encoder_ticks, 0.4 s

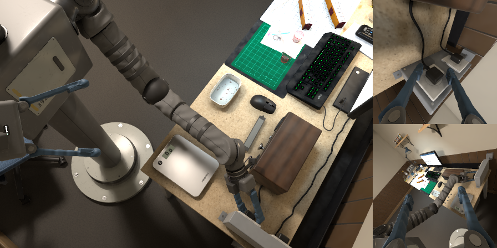R joints 86 43 -26 144 -122 104 44, 352 -63 572, 55 71 -45, 57 -71 -41, 124. L joints 43 -6 -13 57 42 -60 -82, 796 9 95, 65 -45 -61, 65 -7 75, 65. Camera 625 -154 1092, -17 32 -93, 87 49 1
3032,2536,1752,3684,657,3236,2546,124,2535,1985,1905,2698,2529,1364,1110,65

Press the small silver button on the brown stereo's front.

3031,2536,1752,3684,657,3236,2545,124,2484,2005,1915,2839,2547,1259,1170,65
